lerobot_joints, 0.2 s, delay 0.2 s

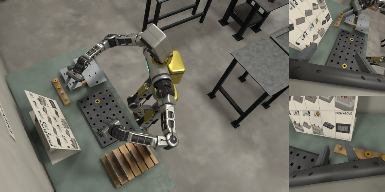R joints 62 27 -62 79 -116 43 -2, 634 -37 110, 58 58 -57, 71 -71 0, 43. L joints 45 81 -26 99 -58 72 -44, 452 331 257, 40 -66 -63, -86 -52 0, 110. Torso joints 407. Base. Camera 514 955 1658, -21 -47 -86, -97 22 12
{"right_j1.pos": 62.3, "right_j2.pos": 27.4, "right_j3.pos": -62.3, "right_j4.pos": 79.3, "right_j5.pos": -115.5, "right_j6.pos": 43.2, "right_j7.pos": -1.8, "right_grip.pos": 39, "left_j1.pos": 45.1, "left_j2.pos": 81.4, "left_j3.pos": -26.2, "left_j4.pos": 99.4, "left_j5.pos": -58.0, "left_j6.pos": 72.3, "left_j7.pos": -44.4, "left_grip.pos": 100, "t1.pos": 407.0, "forward.pos": 0.0, "left.pos": 0.0, "turn_left.pos": 0.0}

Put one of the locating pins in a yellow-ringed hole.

{"right_j1.pos": 60.3, "right_j2.pos": 20.4, "right_j3.pos": -64.4, "right_j4.pos": 71.4, "right_j5.pos": -127.2, "right_j6.pos": 40.7, "right_j7.pos": 7.9, "right_grip.pos": 36, "left_j1.pos": 45.1, "left_j2.pos": 81.4, "left_j3.pos": -26.2, "left_j4.pos": 99.4, "left_j5.pos": -57.9, "left_j6.pos": 72.3, "left_j7.pos": -44.5, "left_grip.pos": 100, "t1.pos": 407.0, "forward.pos": 0.0, "left.pos": 0.0, "turn_left.pos": 0.0}
